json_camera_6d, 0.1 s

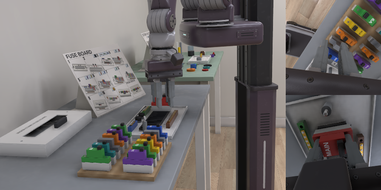R 75 14 1519, 6 97 23, 97 0 -26, 45. L 62 21 1043, 6 97 23, -98 10 -17, 23. Base. Camera 427, -6 -97 -22
{"right": {"position": [0.075, 0.014, 1.519], "rotation": [0.252, -0.233, 0.939, 0.966, 0.001, -0.259], "gripper": 0.045}, "left": {"position": [0.062, 0.021, 1.043], "rotation": [0.188, 0.213, -0.959, -0.981, 0.096, -0.171], "gripper": 0.023}, "base": [0.000, 0.000, 0.000]}

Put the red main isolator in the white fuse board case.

{"right": {"position": [0.076, 0.018, 1.520], "rotation": [0.251, -0.233, 0.940, 0.966, 0.002, -0.258], "gripper": 0.035}, "left": {"position": [0.062, 0.021, 1.043], "rotation": [0.188, 0.213, -0.959, -0.981, 0.097, -0.171], "gripper": 0.023}, "base": [0.000, 0.000, 0.000]}
